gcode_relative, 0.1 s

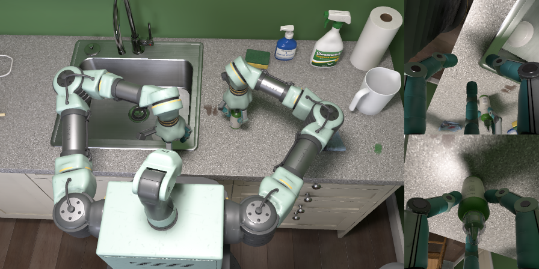R 499 -182 989, 0 0 -100, 0 -100 0, 36, tips 0 -24 146, 25 14 146, -23 13 146. L 335 20 1069, 0 0 -100, 54 84 0, 46, tips 0 31 147, 27 -15 146, -27 -15 146. Camera -235 -117 2169, 48 4 -88, 4 -100 -2

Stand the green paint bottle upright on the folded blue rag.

T1 G91 G1 X0.1 Y-0.1 Z8.9 A0.0 B0.0 C0.0 S21.3
T2 G91 G1 X0.0 Y0.0 Z0.0 A0.0 B0.0 C0.0 S46.3
